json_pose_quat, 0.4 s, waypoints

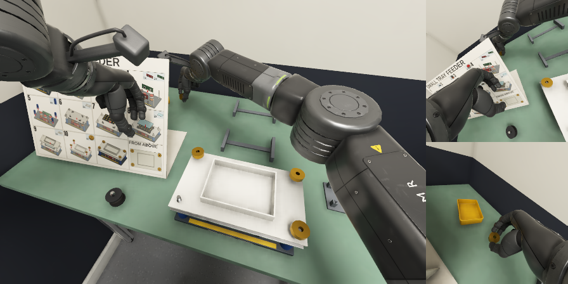R 736 115 85, 8 30 -95, 97 21 15, 22, tips 15 26 124, 24 64 126, 6 63 125, -10 40 60, -21 40 54. L 453 167 193, 2 -2 -100, -100 -2 -2, 35, tips 15 -21 124, 24 -71 125, 6 -72 125, -10 -41 66, -22 -40 59. Base. Head 1 35. Camera 180 3 422, 69 1 -72, 1 -100 0
{"right": {"position": [0.736, 0.115, 0.085], "rotation": [0.061, -0.610, -0.776, -0.146], "gripper": 0.022, "thumb": [0.015, 0.026, 0.124], "index": [0.024, 0.064, 0.126], "middle": [0.006, 0.063, 0.125], "ring": [-0.010, 0.040, 0.060], "little": [-0.021, 0.040, 0.054]}, "left": {"position": [0.453, 0.167, 0.193], "rotation": [0.003, 0.714, -0.700, 0.013], "gripper": 0.035, "thumb": [0.015, -0.021, 0.124], "index": [0.024, -0.071, 0.125], "middle": [0.006, -0.072, 0.125], "ring": [-0.010, -0.041, 0.066], "little": [-0.022, -0.040, 0.059]}, "base": [0.000, 0.000, 0.000], "head": [0.013, 0.609]}

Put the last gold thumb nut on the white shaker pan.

{"right": {"position": [0.706, 0.103, 0.169], "rotation": [0.080, -0.515, -0.842, -0.139], "gripper": 0.007, "thumb": [0.017, 0.042, 0.120], "index": [0.022, 0.056, 0.124], "middle": [0.006, 0.057, 0.123], "ring": [-0.010, 0.042, 0.056], "little": [-0.022, 0.042, 0.051]}, "left": {"position": [0.454, 0.168, 0.195], "rotation": [0.003, 0.708, -0.706, 0.013], "ring": [-0.010, -0.041, 0.065], "little": [-0.021, -0.040, 0.059]}}
